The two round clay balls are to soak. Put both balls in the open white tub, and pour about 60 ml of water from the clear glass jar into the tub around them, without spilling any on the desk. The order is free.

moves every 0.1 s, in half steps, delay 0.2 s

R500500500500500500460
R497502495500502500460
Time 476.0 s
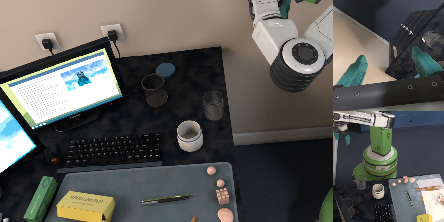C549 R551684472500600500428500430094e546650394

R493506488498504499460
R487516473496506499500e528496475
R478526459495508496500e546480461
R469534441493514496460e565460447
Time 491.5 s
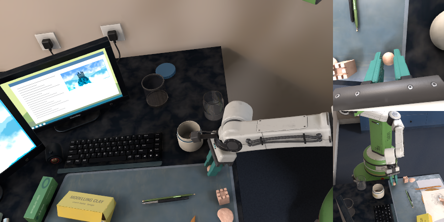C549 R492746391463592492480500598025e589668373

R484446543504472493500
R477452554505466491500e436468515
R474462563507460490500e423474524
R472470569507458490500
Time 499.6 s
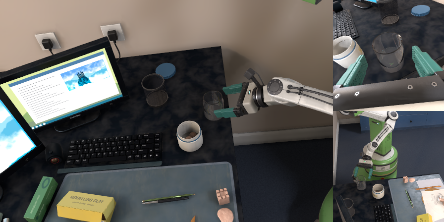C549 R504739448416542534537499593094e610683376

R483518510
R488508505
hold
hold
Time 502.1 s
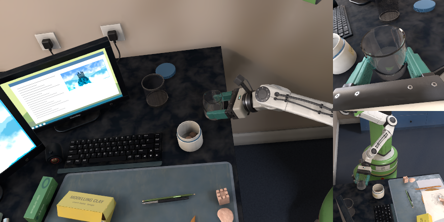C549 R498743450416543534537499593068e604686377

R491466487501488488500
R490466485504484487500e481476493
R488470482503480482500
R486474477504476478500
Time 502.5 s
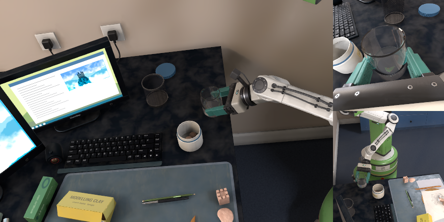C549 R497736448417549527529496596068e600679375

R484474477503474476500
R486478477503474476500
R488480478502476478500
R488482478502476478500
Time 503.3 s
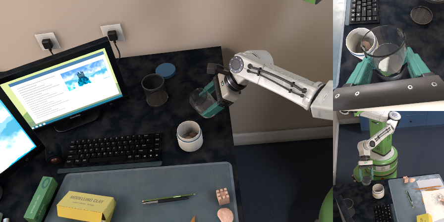C549 R491729439434575502489487599068e583668375

R494498486502478478500
R494496484502476478500
R494498486502476478500
R496498486504476478500
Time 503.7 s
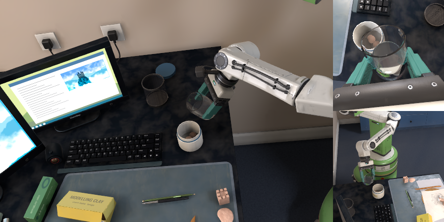C549 R490728436448585494471489595068e574665377

R495498488504478478500
R496496486502478480500
R495496488502478480500
R497496489502478480500
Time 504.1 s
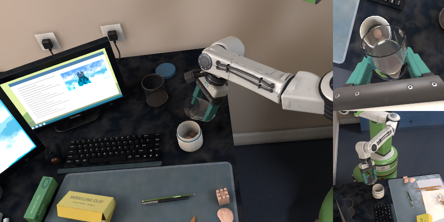C549 R489728433464593488453493588068e567663380

R496496491503482482500
R498496493501486488500
R499496496500490492500
R499498496500492494500
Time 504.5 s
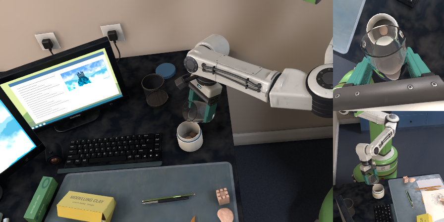C549 R488728431478597486441498581068e562662383

R499498498501496496500
hold
hold
hold
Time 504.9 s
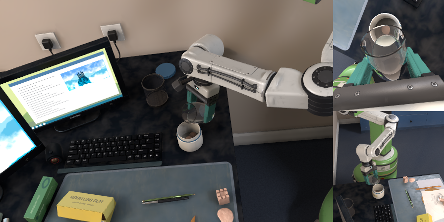C549 R488728430481597486438500579068e560662384

hold
hold
hold
hold
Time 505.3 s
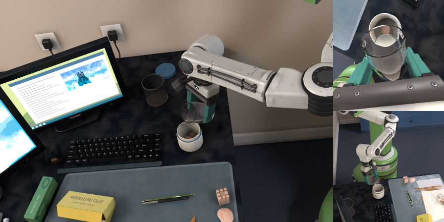C549 R488728430481597486438500579068e561662384

hold
R502500501503500497500
R502502501506500493500
R502504501510500488500
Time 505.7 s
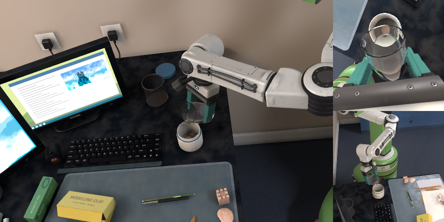C549 R488728430482597486439500579068e561662384

R502504501511500482500
R501502502513498483500
R501500502513498485500
R502500501513500485500
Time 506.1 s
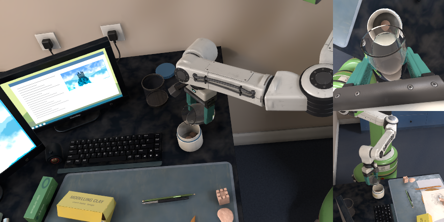C549 R488729430493600494438500579068e559664385

R500500500510500486500
R500498500510500486500
R500496500510500486500
R500496500510500488500
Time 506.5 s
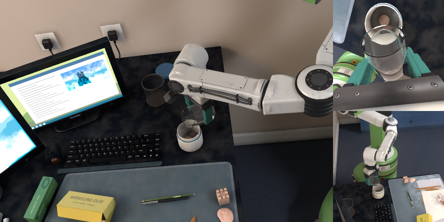C549 R488729431504600503438500579068e557666387

R500496500510500488500
R500498500510500486500
R500498500510500486500
R500496500510500488500
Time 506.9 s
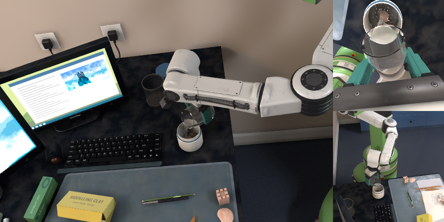C549 R488729430513599510438500579068e555667389

R501496498510500488500
R498496499510500488500
R498498499510500488500
R498498499507500491500
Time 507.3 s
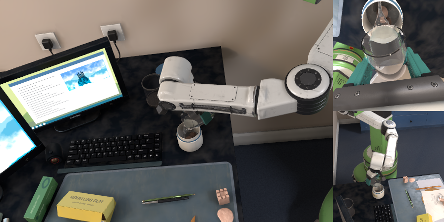C549 R488729430522596517438500579068e553668392

R501498498504500493500
hold
hold
hold
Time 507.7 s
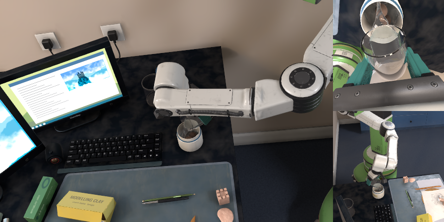C549 R488728430527594521438500579068e551669393

R500498500496500505500
R500498500493500510500
R502498501489500516500e518486480
R502498501484500520500
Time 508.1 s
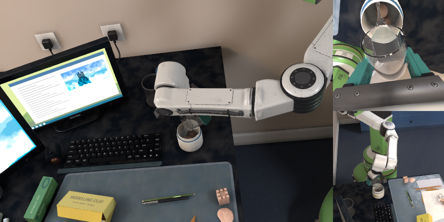C549 R488728430524595519438500579068e552669392

R502496501480500528500
R502496501477500529500
R500496500477500529500
R498494499477500529500
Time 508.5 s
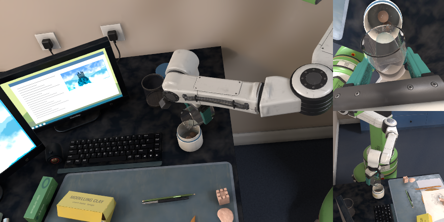C549 R488728430506600505438500579068e557665387

R498492499477500531500
R498490499479502531500
R500492500481506530500
R501492504486512527500e516486488
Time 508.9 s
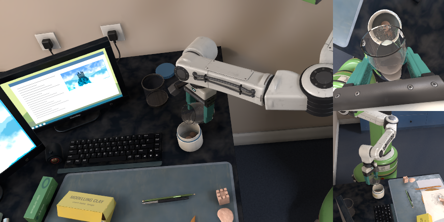C549 R488727430483598488438499579068e561662384

R504496509491518526500e520490487
R506498514493524525500
R508500517495528526500
R507500519497528524500
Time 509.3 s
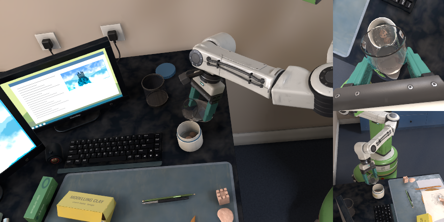C549 R488727432463591483449495586068e565661381

R509500519497528524500
R509500519497530524500
R509498519497530526500
R509500519497528526500
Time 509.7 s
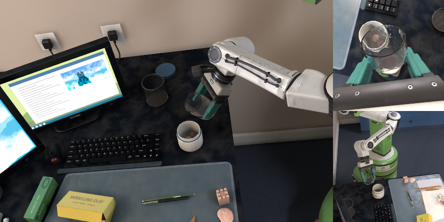C549 R490727436444582491470490595068e574663377

R511504520497528524500
R513508520497530524500
R514512523497530524500
R514516523497528524500
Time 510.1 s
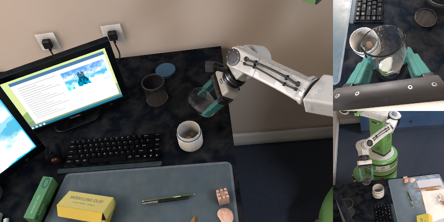C549 R492728440429570503493489599068e583666374

R514518523497528526500
R516520523497530526500
R516520525497530524500
R516522523497528524500
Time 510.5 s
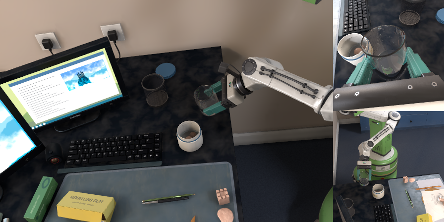C549 R495732445419556518516492598068e593672374

R515526521498524520500
R512528516498520516500
R507534510499512510500
R505536505500506506500
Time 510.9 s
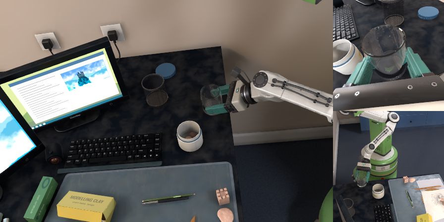C549 R498738450416544532535498594068e600678375

R502532501
R500524500
R502514501
R502506501
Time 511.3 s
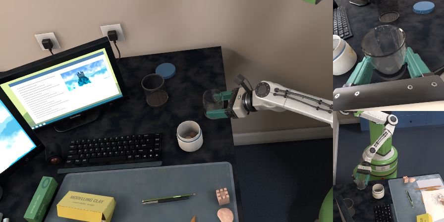C549 R498744450416542534537499593068e602684377

R500502500
hold
R500502500500500500500
hold
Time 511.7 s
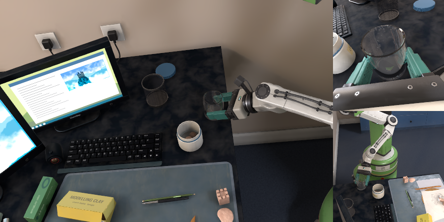C549 R498745450416542534537499593068e603685377

hold
hold
R500498500
hold
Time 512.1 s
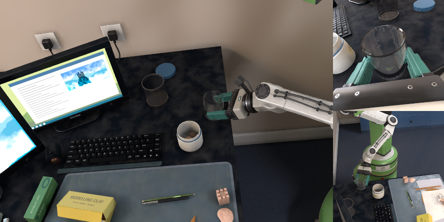C549 R498745450416542534537500593068e603685377

hold
hold
hold
R500500500500500500526
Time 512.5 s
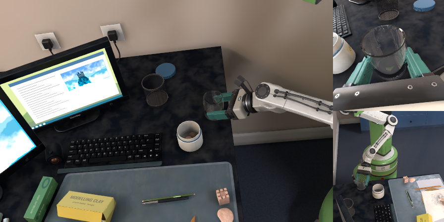C549 R498745450416542534537499593068e602685377

hold
hold
hold
hold
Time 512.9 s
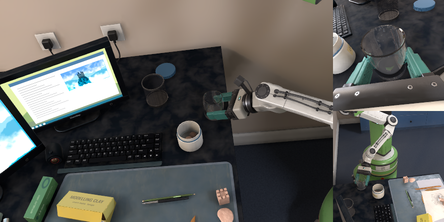C549 R498745450416542534537500593072e602685377

hold
hold
hold
R504498499
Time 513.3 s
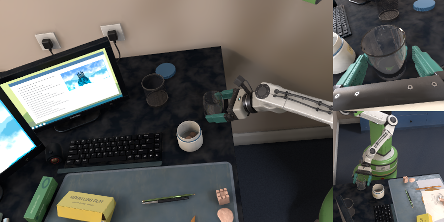C549 R498745450416542534537499593094e602685377

R509496496
R522492489
R533484484
R545472481499500498500
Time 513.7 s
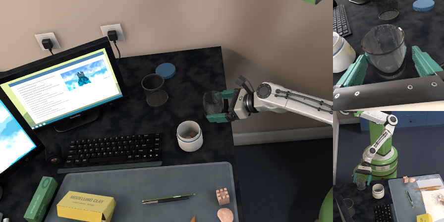C549 R501744450416542534537499593094e605684376

R547462480496500493500
R545454481496500486500
R540444484493500481500
R535440487489500478500e465376478
